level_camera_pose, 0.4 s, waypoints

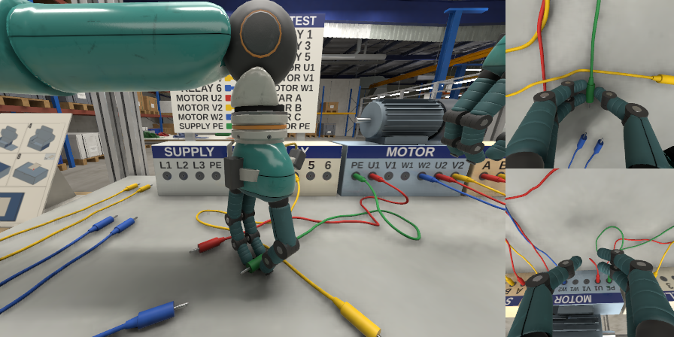R 310 36 241, 1 97 22, -100 0 0, 22, tips 0 -20 146, 12 19 147, -12 19 147. L 8 168 198, 1 100 -1, 63 -1 -78, 9, tips 0 14 146, 12 -12 147, -12 -12 147. Base. Head 0 15. Camera 185, 0 26 97, 100 0 0
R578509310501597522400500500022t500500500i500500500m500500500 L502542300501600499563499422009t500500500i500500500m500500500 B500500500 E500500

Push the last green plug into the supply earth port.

Rt500499500i500501500m500501500 L502543300501600500563499422000t500489495i500507496m500508497
